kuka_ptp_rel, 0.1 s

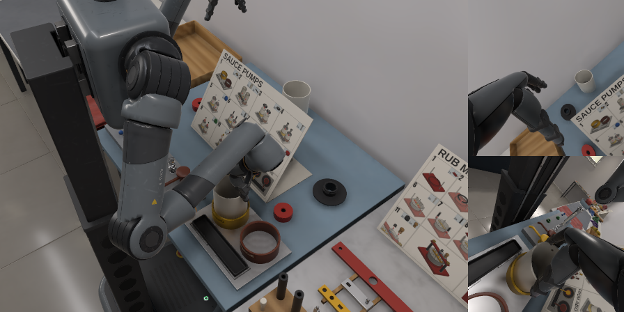R joints -33 31 -13 137 57 -96 -90, 218 -195 996, 3 0 -100, -44 90 -1, 91, tips 15 -6 124, 29 102 125, 6 99 125, -17 96 121. L joints 8 5 -5 144 0 -114 9, 440 235 1252, 0 0 -100, -100 0 0, 96, tips 17 13 122, 29 -106 123, 6 -107 125, -18 -107 121. Torso joints 897. Base. Camera -138 -875 1967, 32 59 -74, 88 -48 0

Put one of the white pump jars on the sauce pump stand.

R: PTP_REL {A1 0.12, A2 -0.01, A3 -0.04, A4 -0.04, A5 0.02, A6 -0.04, A7 0.08}
R: GRIP(75.2)
L: PTP_REL {A1 0.01, A2 0.00, A3 -0.01, A4 -0.07, A5 0.00, A6 0.04, A7 0.01}
